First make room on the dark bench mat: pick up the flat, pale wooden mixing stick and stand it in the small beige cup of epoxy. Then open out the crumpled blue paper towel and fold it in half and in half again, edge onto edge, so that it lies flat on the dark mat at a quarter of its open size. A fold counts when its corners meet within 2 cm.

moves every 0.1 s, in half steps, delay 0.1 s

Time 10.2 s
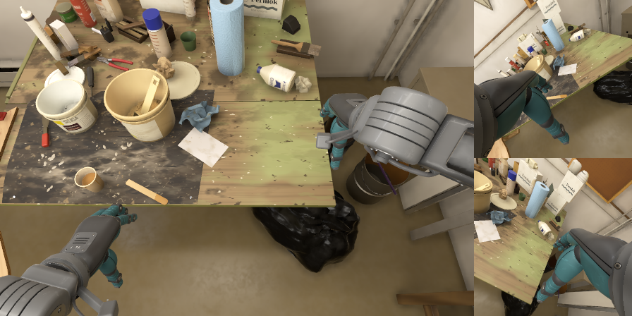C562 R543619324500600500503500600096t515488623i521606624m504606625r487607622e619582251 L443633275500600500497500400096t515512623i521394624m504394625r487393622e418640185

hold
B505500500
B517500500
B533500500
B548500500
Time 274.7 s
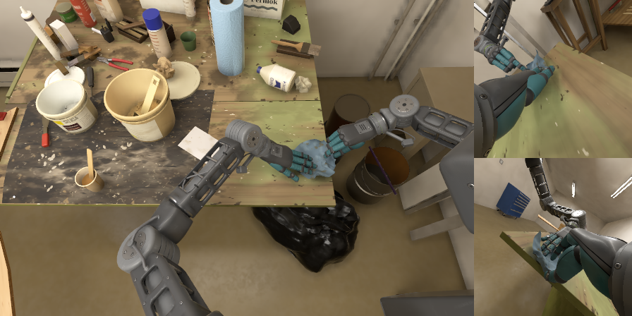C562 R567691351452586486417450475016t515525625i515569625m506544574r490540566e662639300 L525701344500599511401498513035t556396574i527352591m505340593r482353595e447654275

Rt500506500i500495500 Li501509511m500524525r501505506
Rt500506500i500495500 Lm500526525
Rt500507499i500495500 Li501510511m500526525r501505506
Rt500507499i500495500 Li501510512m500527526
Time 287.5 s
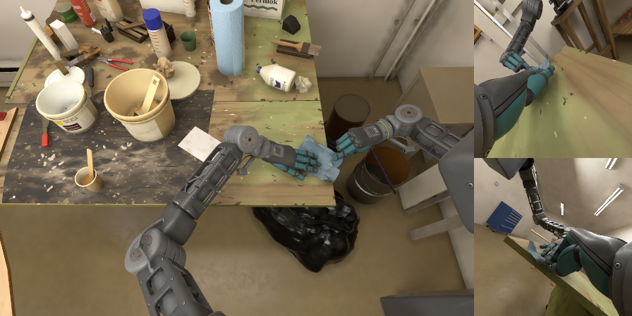C562 R571692349435573480431432477000t515538625i517549625m506545563r490543556e659654292 L531704345516598509402515513030t556396574i527357597m504346601r482355597e450658274

R508496501500496497500
R511496501
R512496503
R515496503499498498500e502488506
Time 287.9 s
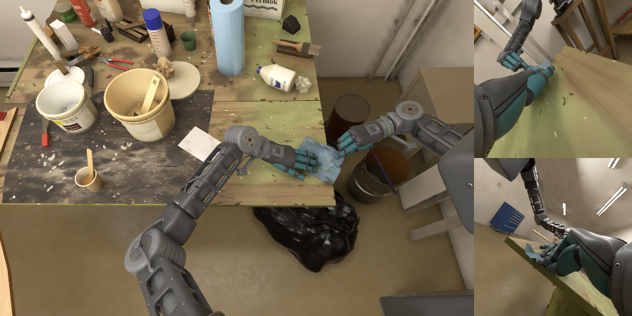C562 R572691350436574478431433475000t515539625i517550625m506545563r490543556e659653293 L531704345516598509402515513030t556396574i527357597m504345601r482355597e450658274

R518496506
R521496507500498500500 Li498509509
R521496507
R521496507
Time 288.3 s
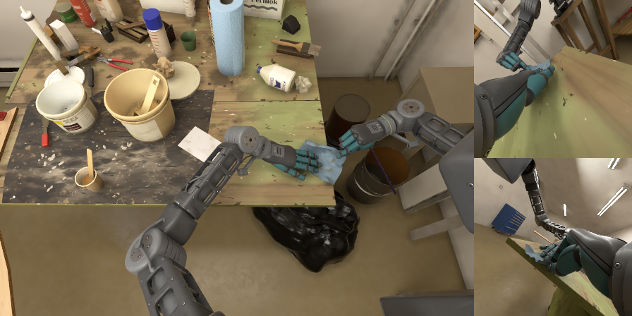C562 R573691350436573477431432474000t514539625i517550625m506545563r490543556e659652295 L531704345516598508402515512031t556396574i525356596m505345599r482355597e450658274

R523494510502500499500i509461474 Li500510510
R526494510
R524492512500500497500 Lm508532525
R523494510500500497500 Li501510511
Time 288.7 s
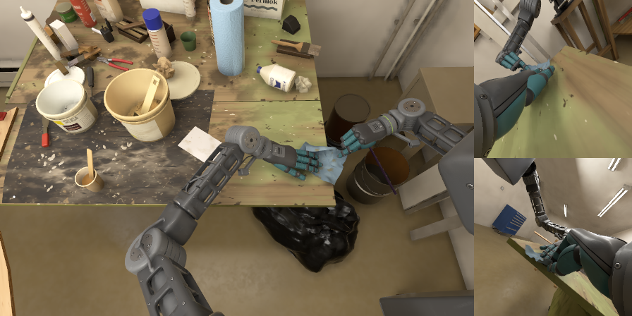C562 R575691351437573476431432473000t513541624i516552626m506545563r490543556e658651295 L531704345515599508402514512031t556396574i525356596m505344599r482355597e450658274

Rt507538478
Li502511511m508532525
Li502511511
Rt510533480 Li503511511
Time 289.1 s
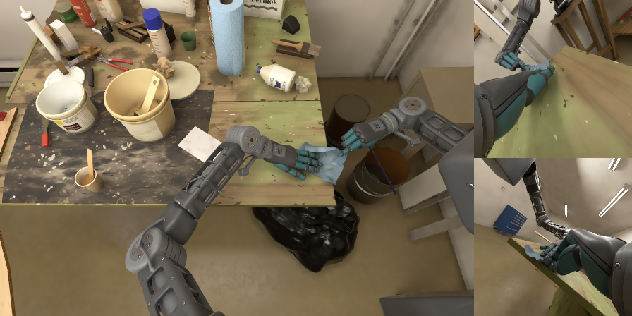C562 R575690351437574476431433473000t509548622i516555627m506545563r490543556e658651295 L532704345515599508402514512031t556396574i525356596m505344599r482355597e450658274

Rt510531482 Li503510510
hold
Li504510510
Li504511511
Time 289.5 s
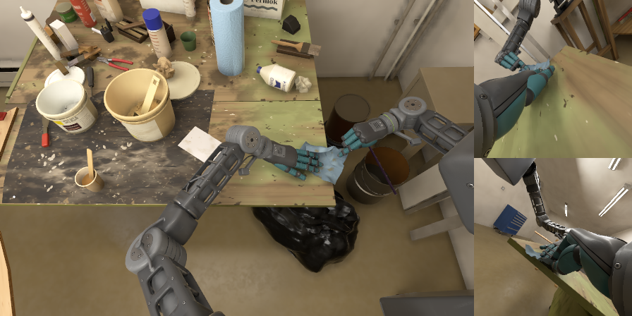C562 R575690351437574476431433473000t508550621i516556627m506545563r490543556e658651295 L532704345515599508402514512031t556396574i525356596m505344599r482355597e450658274

R518494504
R519494505 Li504511511m507532525
R523494507 Li505511511
R525494509t511528483
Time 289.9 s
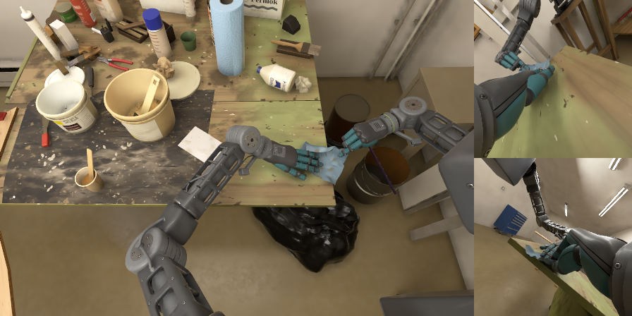C562 R575690351437574476431433473000t508550621i516556627m506545563r490543556e658651295 L532704345515599508402514512031t556396574i525356596m505344599r482355597e451658274

R526492508 Li505512511
R527492509 Li506512511
R530492509 Lm506532525
R531490511
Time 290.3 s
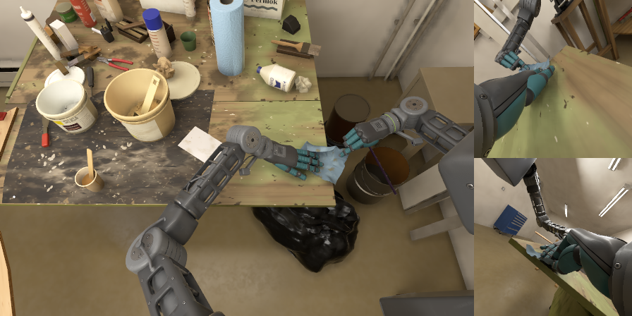C562 R577690351437574476431433473000t508551620i516556627m506545563r490543556e658651295 L532704345515599508402514511031t556396574i525356595m505344598r482355597e451658274

R531490511 Li506513512
R530490512 Li507514513r500500501
R530490512 Lm507532526
R502500499500500500500 L502500499500500500500i508514513
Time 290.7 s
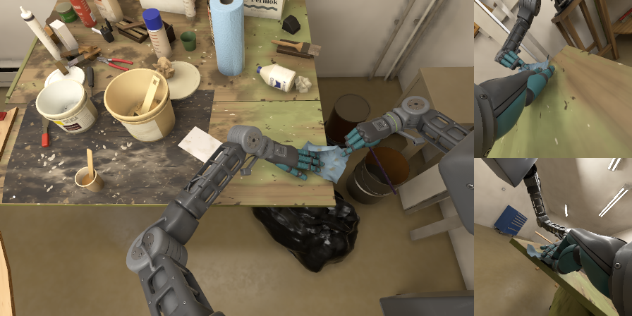C562 R578690351437574475431432473000t508552620i516557627m506545563r490543556e659651295 L532704345514599508401513511032t556396574i525355595m505343597r482355597e451658275

Ri510453471
R504498499 L498506497i506512511m504529522
Ri509455472 Li504506505m503526516
Li503505505m502524516
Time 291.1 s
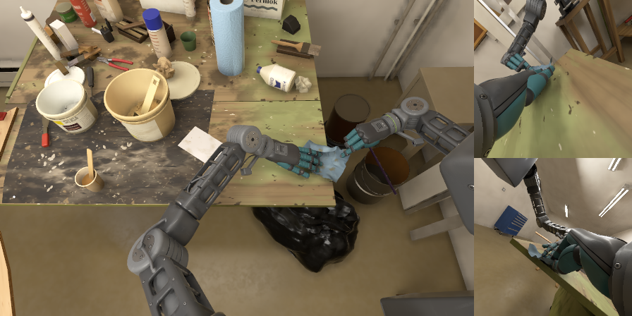C562 R577691351437574475432432473000t508552620i517556627m506545563r490543556e658651295 L534702345518598508402518510022t556396574i531365604m509354609r482355598e451658274

Lm502523515
Li502504503m501521514
Li502502502m501519513
Li501501501m500518512
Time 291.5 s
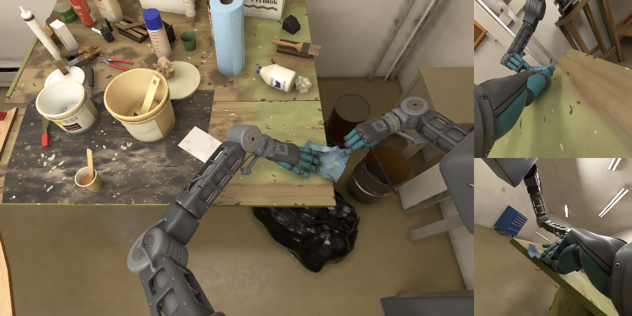C562 R577691351437574475432432473000t508552620i517556627m506545563r490543556e658651295 L534701345518598508402517510021t556396574i531365605m509355610r482355598e451658274

Li501500500m500517512
Li501500499m499516512
Rt511525485i509456473 Li500499499m499515511
R503500500t509511494i505471485m500500502r500499503 Li499496495m498514511
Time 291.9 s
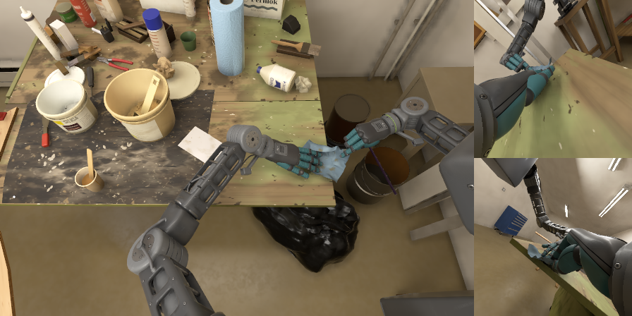C562 R577691351437574475432432473000t508551620i517556627m506545563r490543556e658651295 L534702345518598508402517511023t556396574i530362603m507353608r482355598e451658274

R499500498t507483503i500501498m500499507r500497506 Li498495495m499513510
R498502497t504469504i498521499m500499507r500499506 Li498495495m499512510
R499500498t508465504i498526499m500500506r500499506 Li498497497m500511509
Rt504475502m500501503r500500505 Lm500510509
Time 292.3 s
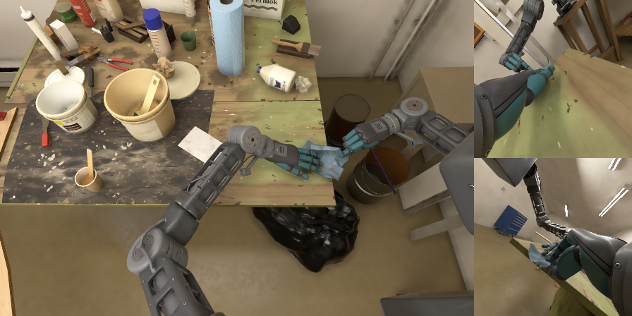C562 R577691351437574475431432473009t512531624i516565626m506544569r490541562e658652295 L533702345518598508402517511027t556396574i528357597m505351607r482355598e451658274

Rt502491500i499507500m500500502 Lm499509508
R499502498t500499500m500499503 Lm499508507
Rt500502500i500498500
Lm500507507
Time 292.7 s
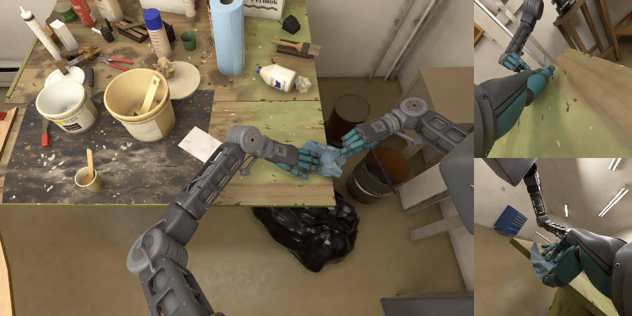C562 R576691351437574476431432473030t515516624i515578625m506544573r490541566e658652295 L533702345517598508402516511028t556396574i527356597m504350606r482355598e451658274

Lm500507506
Lm500506506
R504500499 Lm500506506
R516498501 Lm500506506
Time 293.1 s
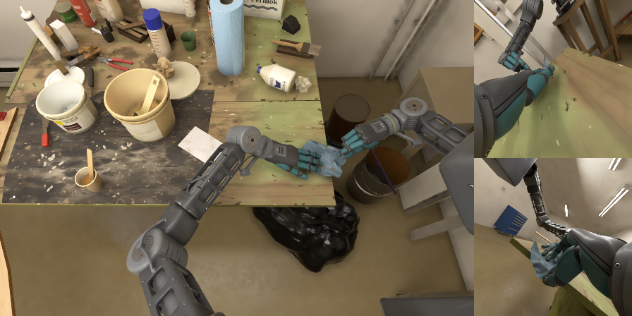C562 R576691351437574476431432473029t515516624i515577625m506544574r490541566e658652295 L533703345517598508402516511028t556396574i527356597m504349604r482355598e451658274

R528498503 Lm500506506
R539498505 Lm500505505
R544498504
R546498504
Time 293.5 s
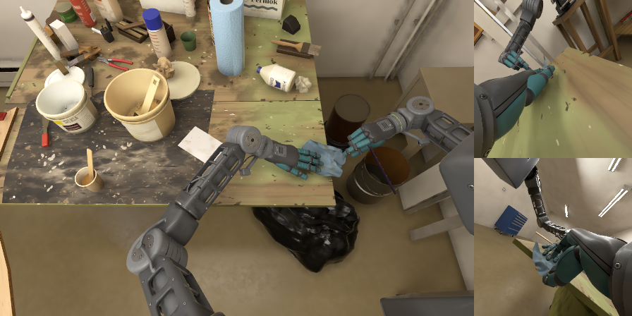C562 R582690351437574476431432473029t515517624i515577625m506544574r490541566e660651294 L533703345516598508402516511029t556396574i527356597m504348603r482355598e451658274

R546496504e518486494 Lm501505505
R543494500501504494500
R536492495503508488500 Lm501505505
R530492487505514481500
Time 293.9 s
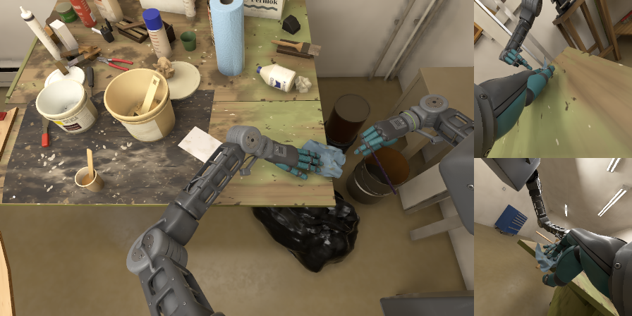C562 R591689352438575477429434474029t515517624i515577625m506544574r490541566e664649293 L533703345516598508402515511029t556396574i527356597m504348603r482355598e451658274

R525490483507518477500
R521490481508522474500
R518488481508522474500
R516490482506518478500
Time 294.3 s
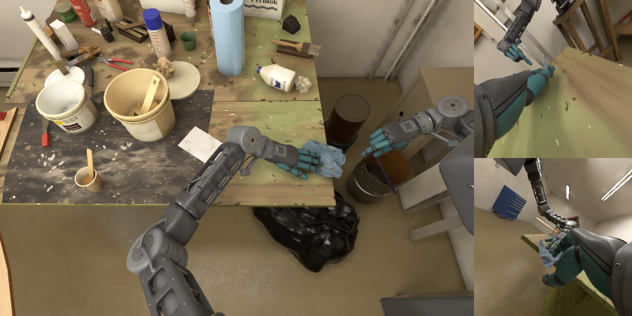C562 R596688349449585488417448481029t515517624i515577625m506544574r490541566e675643285 L533703345516598508402515511029t556396574i527356597m504348603r482355598e451658274

R513492487504514482500
R507496492503508490500
hold
R502500499500500500500
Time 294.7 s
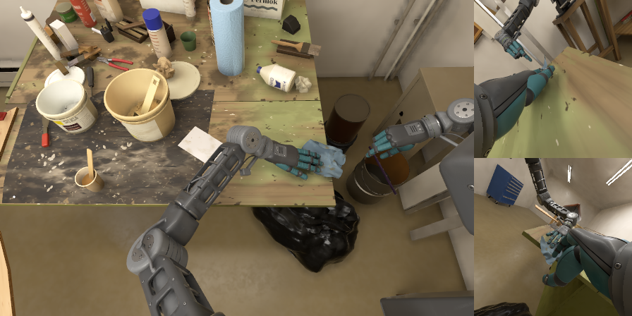C562 R598687347458591495410458487029t515517624i515577625m506544574r490541566e681637280 L533703345516598508402515511029t556396574i527356597m504348602r482355598e451658274

Lm501505506
hold
Lm501504505
hold
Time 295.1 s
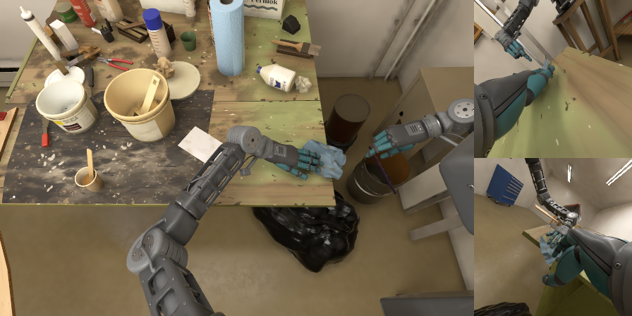C562 R598687347458591494410458487029t515517624i515577625m506544574r490541566e681637280 L533703345516598508402515511029t556396574i527356597m504347602r482355598e451658274

R501500502
Lm501504505
hold
R500500500 Lm501505506
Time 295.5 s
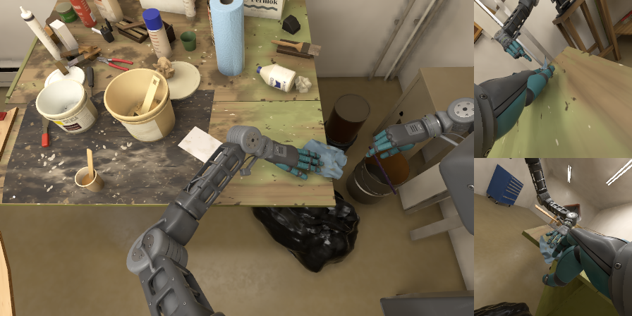C562 R598687347458591494410458487029t515517624i515577625m506544574r490541566e681637280 L533703345516598508402515511030t556396574i527356597m504346601r482355598e451658274

Lm501508508
hold
hold
Lm501504504
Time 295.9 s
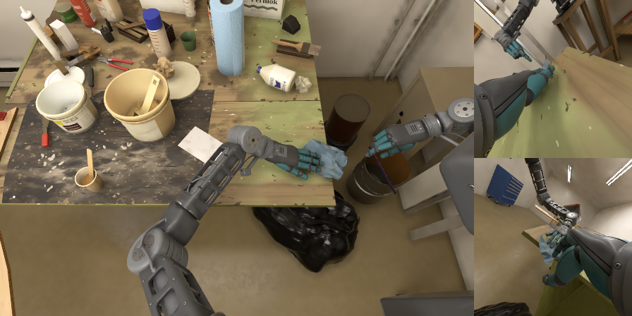C562 R599687347458591494410458487029t515517624i515577625m506544574r490541566e681637280 L533703345516598508402515511029t556396574i527356597m504347602r482355598e451658274

Rt503502500i500503500m500500501 Lm501504504
Rt526515499i501516500m499501515r500499505 Lm501505505
Rt548537487i504538493m498524543r499505530
Rt549556470i507556478m497575546r495544553
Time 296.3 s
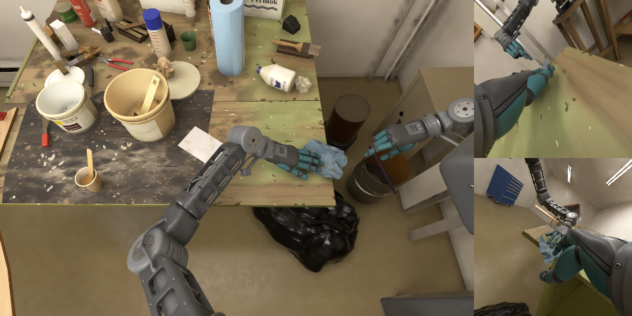C562 R598687347458591494410458487026t532524625i515587625m506543584r490540569e681637280 L533703345516598508402515511030t556396574i527356596m504346601r482355598e451658274

Rt523565457i508543478m499605511r491589536
Rt494554461i508524483m500583483r492595501 Li500501501
Rt484531477r499557483 Lm501506506
Rt488511493i503507493m501510490r501517488
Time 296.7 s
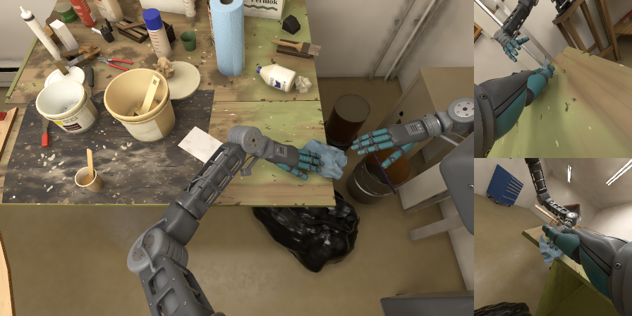C562 R598687347458591494410458487031t566597578i525638603m504648607r481632610e681637280 L533703345516598508402515511030t556396574i527356596m504346601r482355598e451658274

Rt493504499r501507492 Lm501506507
Rr500506493 Lm501507507
R500498500500500497500 L496506498m502506507
R502496499 L493510501499502506500
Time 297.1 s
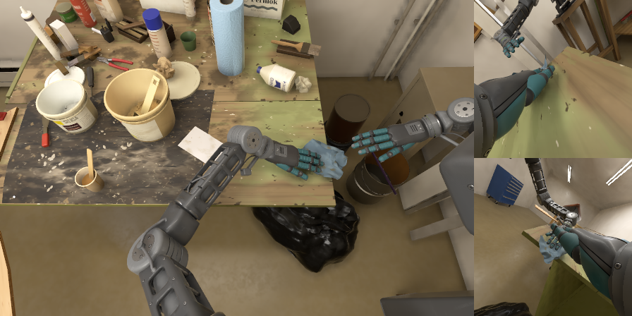C562 R598687347458591494410458487030t556604575i527644597m505653602r482644598e681637280 L533703345516598508402515511029t556396574i527356597m504347601r482355598e451658274

R503494498502502493500t501500500 L488512501498502507500
R505492496503504490500 L488516501499502508500
R506488498503504488500t499500500 L487516500499500508500m501508509
R505486496503504488500t497501500 L490516497499500508500i500503504
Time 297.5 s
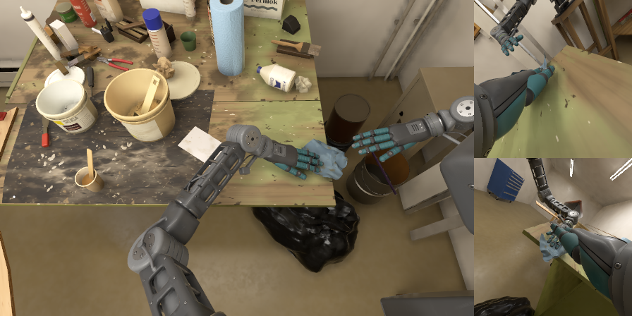C562 R599685347463593496408463488030t557603575i527644597m505653602r482644597e682636280 L532704346515599508402514512032t556396574i527354594m505343598r482355598e451658275

R505486496502504486500 L491514495499496508500m501510511
R505486496502504486500t499501500 L492512486499488508500i499505506m501512513
R505488496503502488500 L490514477499478508500m501513514
R505488496503502488500 L489514473499470508500
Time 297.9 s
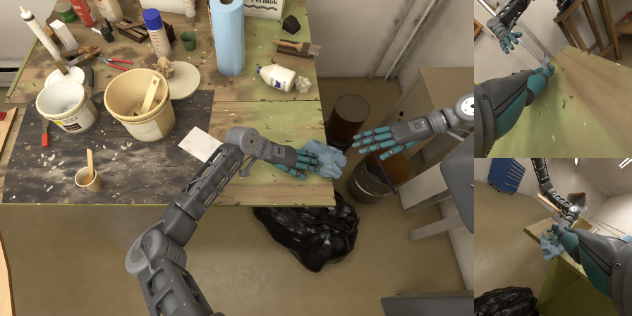C562 R601682347472596499405472490029t555604575i527644597m505653602r482644597e684633279 L531704344515599508401514507032t556396574i527354594m505343598r482355598e450658273

R505488496503504488500e507478499 L488514469499466508500i499506507m501513514
R505488496503504488500t500500499 L488514469499464508500m500514515
R506486498505504486500t499500500 L491514469497464510500i499507507m500515515
R506488498503504485500t499500500 L497516467497464510500i499507507
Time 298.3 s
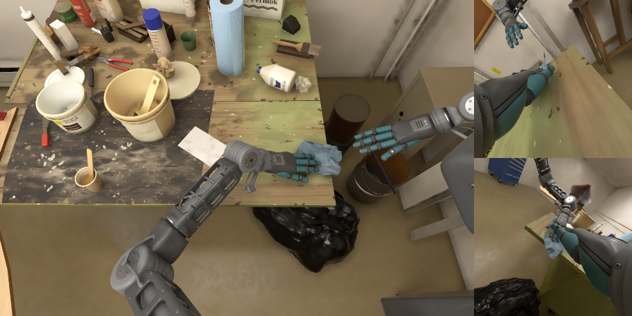C562 R603680347480598501402481492030t557603574i527644597m505653602r482644597e685629279 L530704339513599511402514484031t556396574i527355595m505344599r482355598e443659266

R505488496502504486500t499500500 L503516468497462510500m500515515
R505488496503502488500t499501500 L507518467496462508500i499506507m500515514
R505488496503502488500t501500500 L510518467495462509500m500515514
R506486498503504488500t501500500 L514518469495462509500
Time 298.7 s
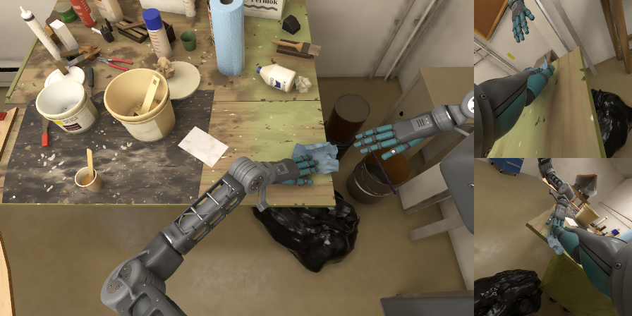C562 R604677347491600504401492494029t556604574i527644597m505653602r482644597e686626279 L532703333510598514410515458029t556396574i526357597m504347602r482355598e439661257

R505486496502504486500 L517520469495460509500
R506488495502504486500t501500500 L519520470493460511500e525532486
R508488497503504488500 L521520471493460511500i500504504m500513513
R508488497503504488500 L522520476492460509500
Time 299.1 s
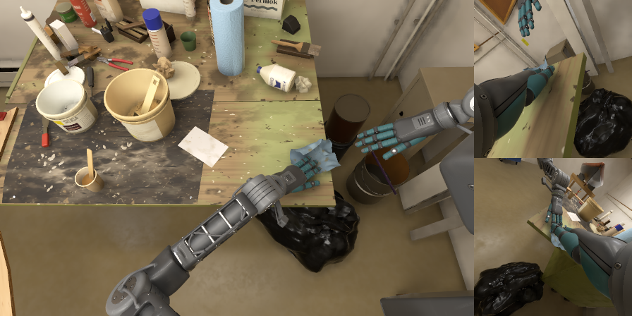C562 R606675346500600505400500496030t557603574i527644597m505653602r482644597e686625279 L536703329507598516422516439028t556396574i526358598m504347602r482355598e441665253

R506488495503502488500t499500500 L524520476492460509500
R506488498503502485500t498501500 L526520478490460510500i500503503m500513512
R506488498503504485500 L526518482490460510500
R506488498503504488500t499500500 L528520483489460509500i501502503m501512511
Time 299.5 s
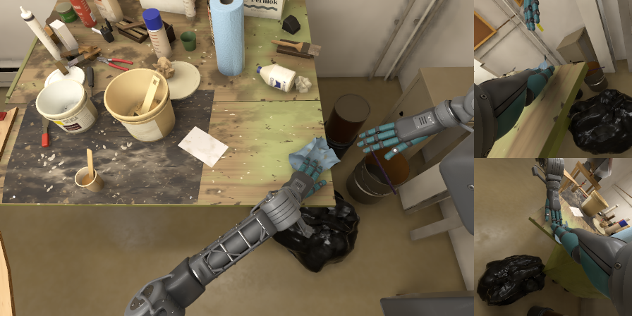C562 R607672346511599508401511499030t556604574i527644597m505653602r482644597e686623280 L542703324503598518443516419028t556396574i526358598m504348603r482355598e451674248

R508488497503502490500 L525520486488464507500i501502502
R506490498503502490500t499500500 L520520487488472507500i500502502
L513518490488480507500m501511511
L505518494i501501502
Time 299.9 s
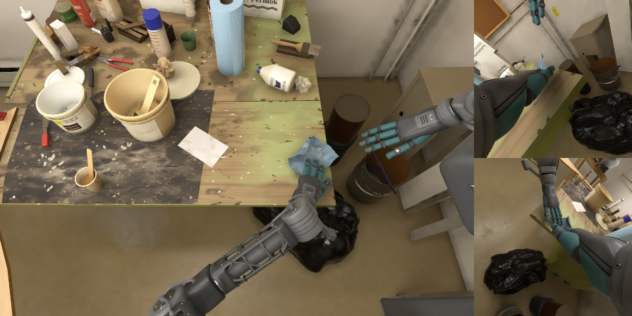C562 R609670346517598509401517501030t556604574i527644597m505653602r482644597e686622280 L546703323500598518459516410028t556396574i526358598m504348603r482355598e459679246

R500500497499500498500 Lm501511511
Li501501502
Li501504504
R500500500 Li501502501
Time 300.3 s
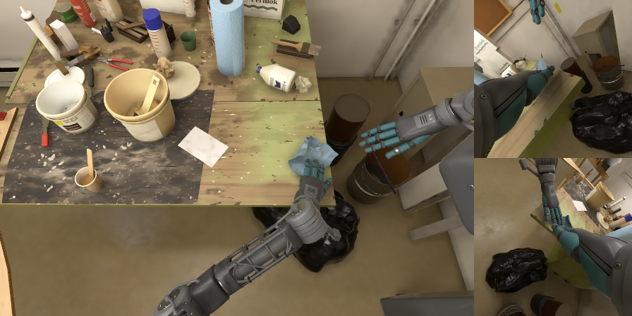C562 R609670345518598509402518501029t555604574i527644597m505653602r482644597e686622280 L546703322499598517461516409029t556396574i527357598m504347602r482355598e461680246

R497500500
R481504502499500498500 Li501500499m502511510
R459508506495500494500 Li501500499
R436510512491500492500 Li501500499m502510510
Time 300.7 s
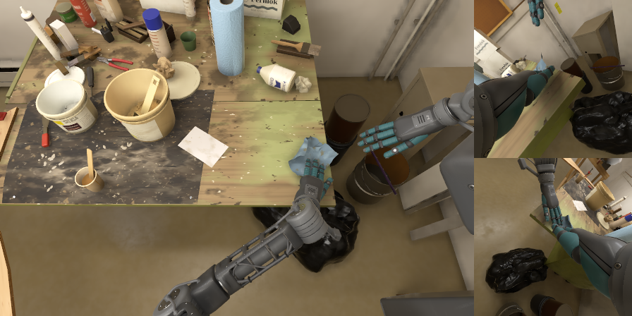C562 R607671346518598508402518501029t555604574i527644597m505653602r482644597e685622281 L546703322499598518461516409028t556396574i526358599m504347603r482355598e461680246

R423512515490500490500 Li501500498m502510510
R426518512490500490500 Li501500498
R442526510494500492500e448514548 Li501501498m502510510
R468534505496500495500e471508525 Li501500497
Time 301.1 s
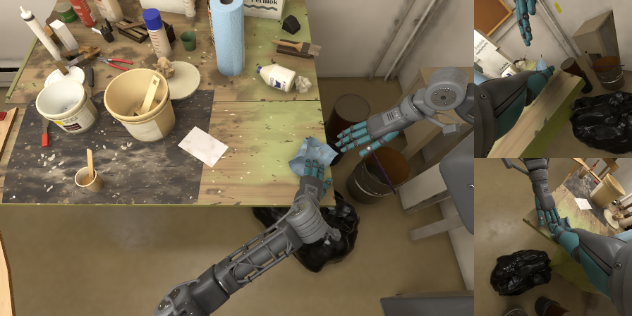C562 R591674349525597501403525499029t555604574i527644597m505653602r482644597e672628296 L546703323499598517461516409029t556396574i527357597m504347602r482355598e461680246

R488538501 Li500500497
R502540499 Li500500498
R504536499 Li499501502
R509530498 Li499500502
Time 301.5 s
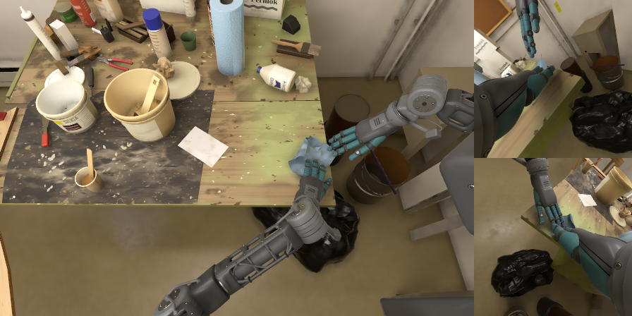C562 R590681349526597500403526499029t555604574i527644597m505653602r482644597e670629297 L546704322498598517461515409029t556396574i527357595m504346601r482355598e461680246

R512528499
R512526499 Li500501503
R512524499 Li500500501
R513524500 Lm502512511
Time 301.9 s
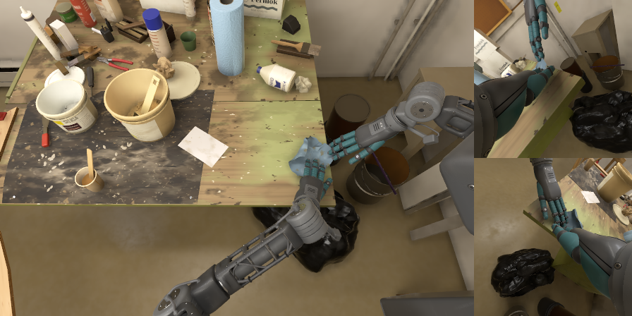C562 R592686349526597501403526499029t555604574i527644597m505653602r482644597e671631296 L546704322499599517461515409030t556396574i527356596m504346601r482355598e461680246

R513522500
R510520500 Li500501501
R506520498 Lm502512512
R503520498
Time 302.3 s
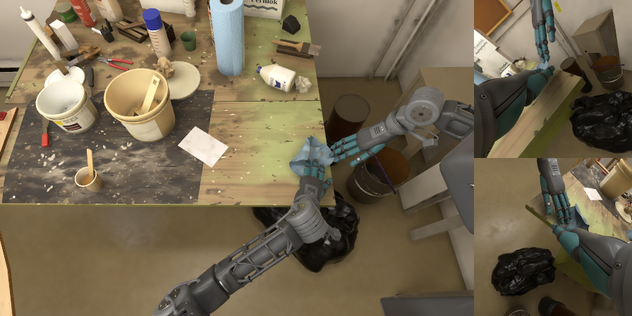C562 R594691349526597501403526499029t555604574i527644597m505653602r482644597e672632294 L546704322499599517461515409030t556396574i527356596m504346601r482355598e461680246

R502520499 Lm503512512
R502518499 Lm503513513
R500520500i499500500 Li500502502
R498522497m499499502
